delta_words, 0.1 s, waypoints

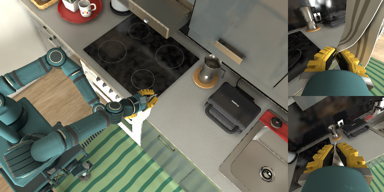R 68 963 479, 78 34 53, 48 22 -85, 0. L 0 1259 537, 98 19 6, 0 26 -97, 0. Camera 2226, 3 89 45, 100 -3 0

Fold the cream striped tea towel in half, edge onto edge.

R right 22 down 10 near 23 tipaway 5 cw 2 tipleft 3 open 1 L right 1 up 4 near 3 tipaway 5 ccw 1 tipleft 2
